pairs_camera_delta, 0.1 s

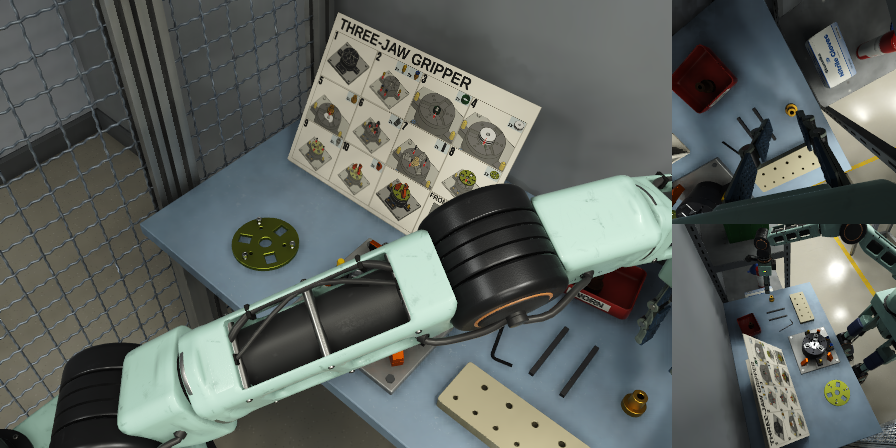R 438 162 843, 1 66 75, 53 63 -57, 44. Base. Camera 867, 1 -67 -74

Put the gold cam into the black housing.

position x=+1 y=+35 z=+14 rotation rx=-1.0 ry=-0.6 rz=+0.6 | base forward=+0 left=+0 turn_left=+0.0
